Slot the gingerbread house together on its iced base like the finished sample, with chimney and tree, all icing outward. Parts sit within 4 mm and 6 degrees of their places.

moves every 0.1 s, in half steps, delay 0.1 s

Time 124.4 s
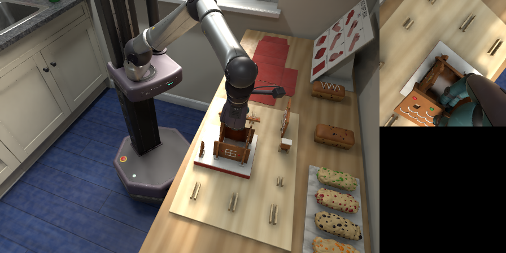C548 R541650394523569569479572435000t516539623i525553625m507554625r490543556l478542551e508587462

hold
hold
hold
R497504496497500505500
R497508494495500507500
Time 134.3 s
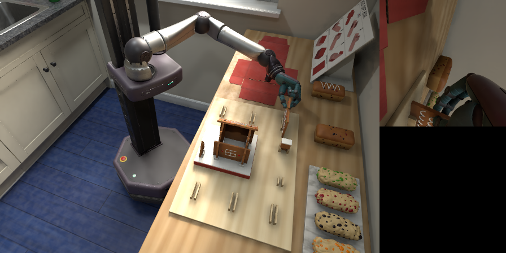C548 R598676435477538410597498474001t516537623i524553625m506553625r490540564l479539558e512637537

Ri497490496r500500497l501500498
Rr500500497l501501498
Rr500500497l501501498
Rr500500497l500500498
Rl500500498
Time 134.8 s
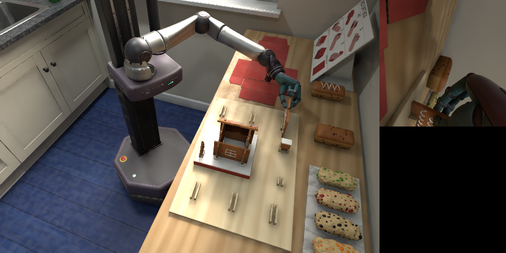C548 R598676435477538410597498474001t515537624i523553625m506553625r491540560l479540554e512637537

Rr499501498l500500498
hold
R498488500
R498470500r500501499l500501499
R496436501500498500500
R494394499
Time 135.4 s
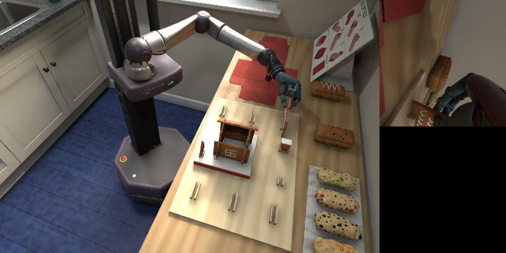C548 R598674435477538410597498474001t515537624i523553625m506553625r490541557l479541552e512635537

R478362490497490505500t501518493r500502499l500501499
R454342472492478512500
R419356450486462523500
R386388426480446532500
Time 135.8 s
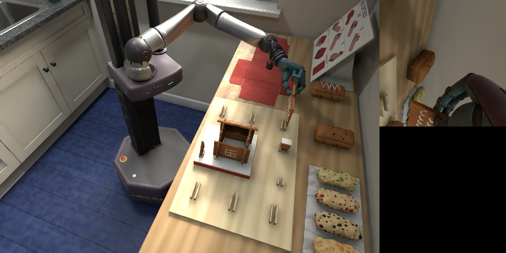C548 R596654434481536409598500479001t515538624i523553625m506553625r490543556l478542551e508619537

R363432412475434537500
R352472406473428540500
R350496406473426542500
R352508406474426544500
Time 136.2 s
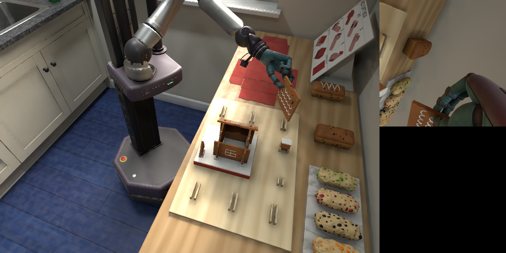C548 R576639420508522403597519512001t515537624i523553625m506553625r490543556l478542551e495589531

R352506408473426542500
R352502408473426542500
R352498406475426541500
R353496402473426542500
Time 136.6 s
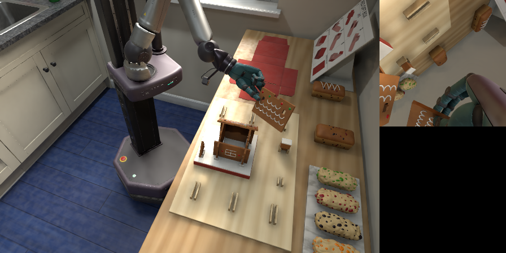C548 R553639405544513411577546545001t515537624i523553625m506553625r490543556l478542551e484567506

R355506399476428543500e538506367
R357520399475430541500e571536362
R373544408479440539500e581554358
R398568426483452530500
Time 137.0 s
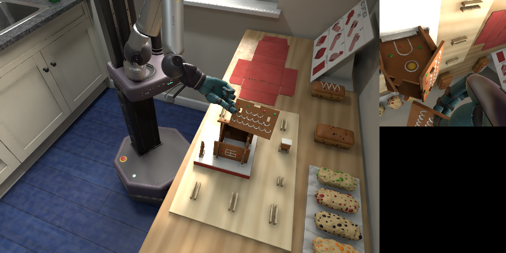C548 R531640390574516435539568561001t515537624i523553625m506553625r490543556l478542551e485565483

R433578448490468520500
R464570470
R483546487497494505500
R493524495
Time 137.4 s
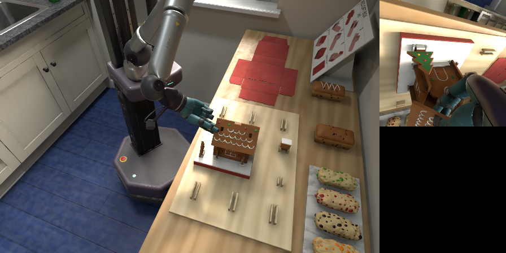C548 R518652381585523452515577562001t515537624i523553625m506553625r490543556l478542551e495573463

hold
hold
hold
hold
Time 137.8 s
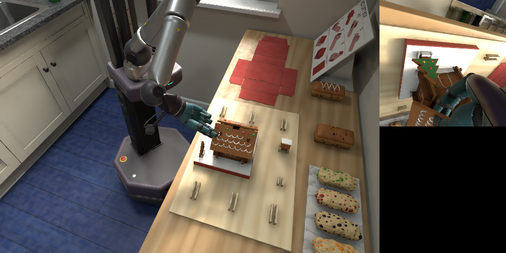C548 R518655380585523452514577562001t515537624i523553625m506553625r490543556l478542551e496575461

R499500504500502498500
R499504506501506494500
R500506510500508492500
R500506510500508492500
hold
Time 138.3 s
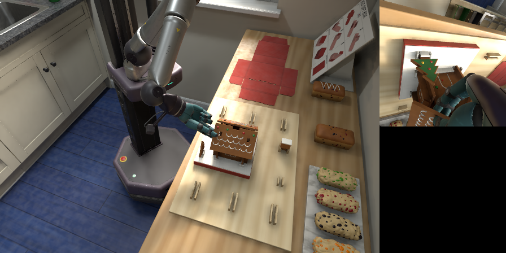C548 R518656381584521450517577562001t515537624i523553625m506553625r490543556l478542551e496575462

hold
hold
hold
R496500503498502498500i499491497
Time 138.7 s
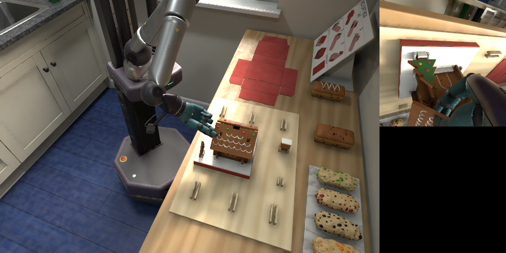C548 R518656381583519448520576561001t515537624i523553625m506553625r490543556l478542551e496574462

R497500505
R500502508
R500504508
R500508508
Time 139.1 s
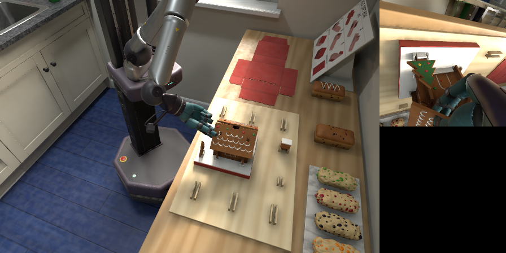C548 R518657382583519448521577560001t515537624i524553625m506553625r490543556l478542551e495574463

R500508508
R499506506
hold
hold
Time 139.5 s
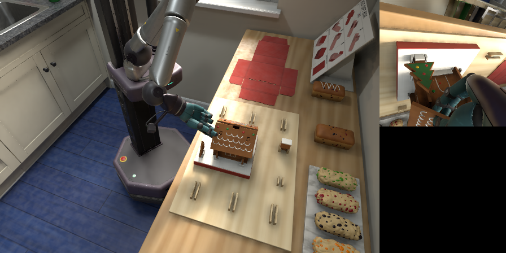C548 R518658383583518448521577560001t515537624i524553625m506553625r490543556l478542551e496574463

hold
R499500504502500498500t502519492m499492496
R501502506504500497500
R501504506506502497500
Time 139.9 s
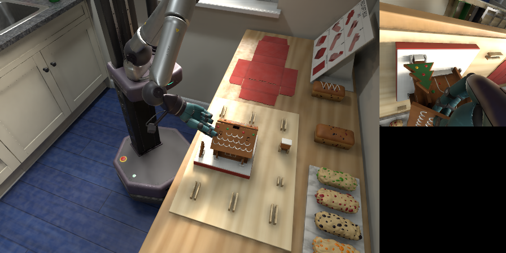C548 R519658384583518448521577561001t515537624i524553625m506553625r490543556l478542551e496574463

R499504506506502499500
hold
hold
hold
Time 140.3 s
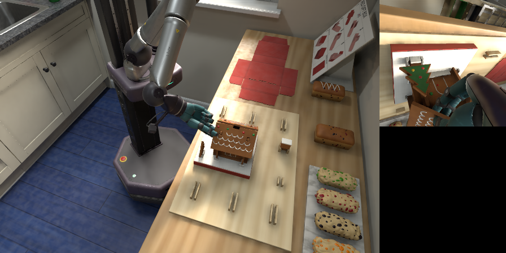C548 R519659384583519447522575563001t515537624i524553625m505553625r490543556l478542551e496574463

hold
Rt501510497i499496498m500496498
R496498501t500499500i500499500m500499500
R493498503t500498500i500502500m500502500
R491496504t500496500i500504500m500504500
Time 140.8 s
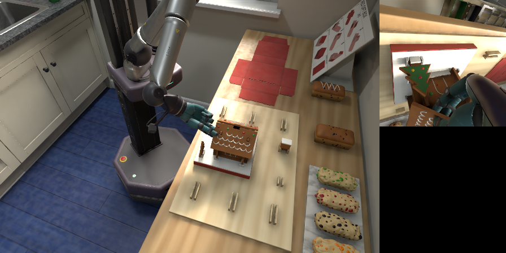C548 R519659384583519447522575563002t515536624i524553625m505554625r490543556l478542551e496574463

Rt500491500i500513500m500512500r500499502l500499501
R494498503t500489500i500515500m500513500r500497503l501497503
Rt500493500i500511500m501510500r500498506l500499504
Rt500498500i500504500m501504500r500499504l500499503
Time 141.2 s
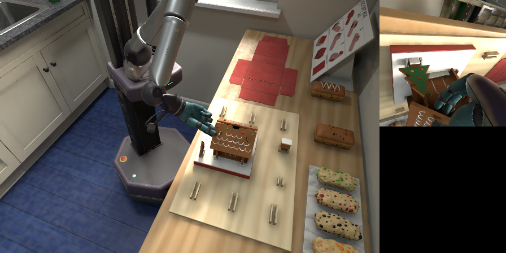C548 R518659385583519448522575563022t515527624i524564625m505565625r490542558l478541552e495574463

Rl501499505
Rr500500502
R493498503l501500504
R485496509r500500502l500500502
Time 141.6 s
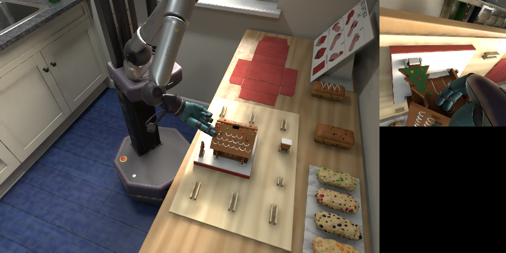C548 R518659385583519447522575563028t515525624i524569625m506569625r490540562l479539558e495574463

R474490515r500500502
R466484523r500500502e487486515
R466464523r500500502
R477436517
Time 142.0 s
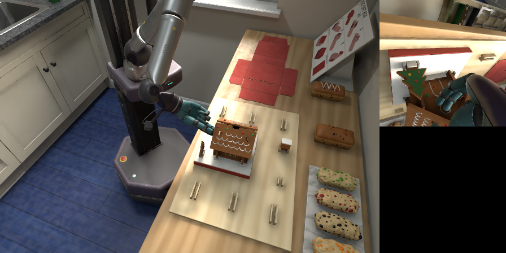C548 R515658387583519447522575563028t515525624i524569625m506569625r490540565l479539559e494572464

R495408507496494503500t500491500i500509500m500509500
R513394502492484510500
R532408498483470519500e480482547
R550434495475456529500
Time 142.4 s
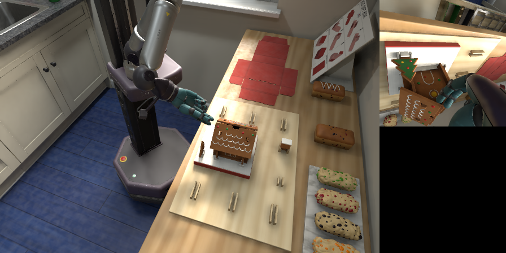C548 R513645389584520450519576562041t515519624i524575625m506575625r490540566l479539560e487566472

R566464492468444537500
R576484492465438541500
R580492491465436541500
R580494493465436541500
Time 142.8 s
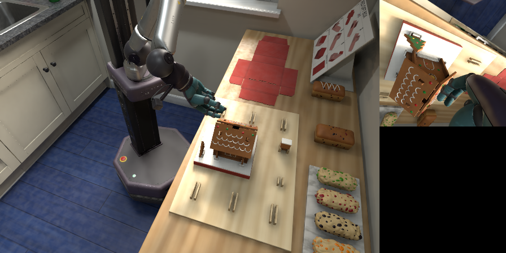C548 R523637389591531471487586550046t515516624i524577625m506577625r490540566l479539560e490568476

R580492495465436541500
R578492495463436542500
R581492497463436542500
R582492494463436542500
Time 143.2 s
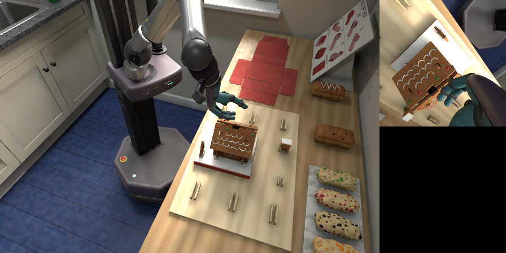C548 R537637389587550497451585520046t515516624i524577625m506577625r490540566l479539560e498574475

R584492494463436542500e556554495
R585492496463436542500
R586494500465436543500
R584494500465436543500
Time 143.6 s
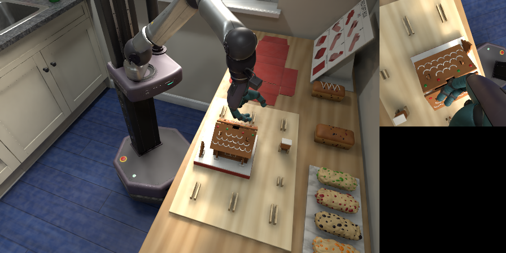C548 R551636388569571514432570480046t515516624i524577625m506577625r490540566l479539560e507582474

R584502500465436541500
R584518502463436542500
R586552504463436542500
R586592504463436542500
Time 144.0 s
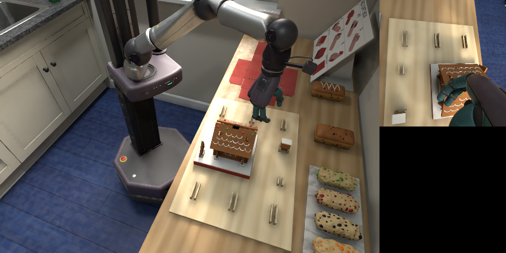C548 R564638388542589519432544442046t515516624i524577625m506577625r490540566l479539560e515592473

R586624504465436541500
R582642505467438539500e554618528
R571630507472446534500e546616528
R552602504476460525500e533594522
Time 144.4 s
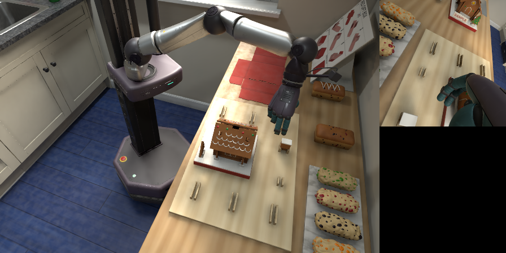C548 R578656389512599510452515413046t515516624i524577625m506577625r490540566l479539560e524608476

R529562503485476515500e517560515
R513530502e507530507
Re502514502
hold
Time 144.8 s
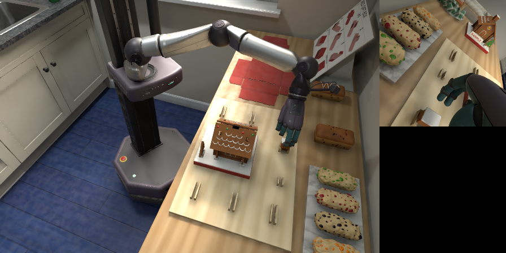C548 R585670389499600500468500405046t515516624i524577625m506577625r490540566l479539560e528620479

hold
hold
R496506501
R496516501500498498500
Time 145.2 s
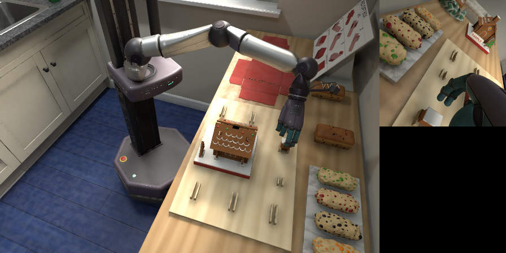C548 R585670389499600500468500405046t515516624i524577625m506577625r490540566l479539560e528621479

R494530501
R494538501t500505500i499495500m500495500
R496538501
R496530501t500505500i500495500m500495500
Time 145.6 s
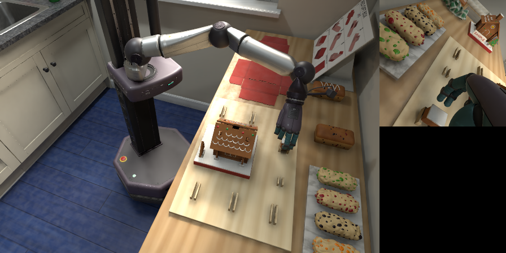C548 R585675389500600500469500405041t515519624i524575625m506575625r490540566l479539560e529622480

Rt500504500i500495500m500495500
R496506503
Rt500504500
Rt501515497i499493499m500493498r500500498l500501498
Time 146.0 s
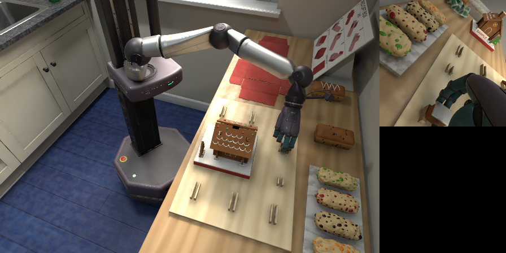C548 R585678389500600500469500405031t515523624i523569625m506569625r490540566l479539560e529624481

Rt500503500i500495500m500495500r499500500l500501500
Rt500501501r500500501l500500501
Rt500504499i500498499m500498499r500500501l500500501
Rt502523492i499490496m499491495r500500498l500500498
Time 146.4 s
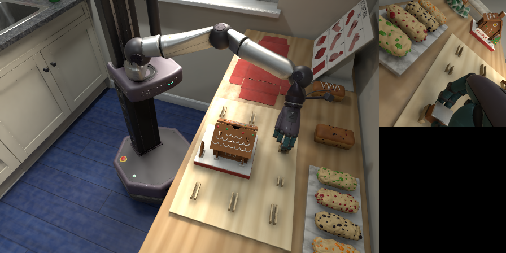C548 R585679389500600500469500405021t515528624i523564625m506564625r490540566l479539560e529624481

Rt504536483i498483493m499484492r500500497l501500497
Rt505536482i498481493m499483492r500500497
Rt505536482i497480493m499481492r500500497l501501498
Rr500500497l501500498
